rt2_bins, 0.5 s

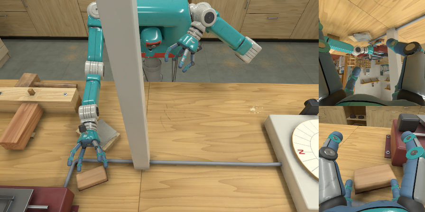R 800 -188 939, 96 18 -22, -2 -72 -69, 126, tips 0 -70 123, 70 0 123, 0 70 123, -72 0 122. L 432 131 1113, 46 -50 -73, 19 86 -47, 72, tips 0 43 123, 96 0 108, 0 -42 123, -92 0 112. Camera 1118 84 1642, -65 -2 -76, -3 100 0

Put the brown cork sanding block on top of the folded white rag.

0 135 124 136 128 127 158 0 128 110 115 146 128 116 128 147 116 113 128 117 128 128 128 128 128 128 109 128 128 128 128 128 128 128 128 128 128 128 128
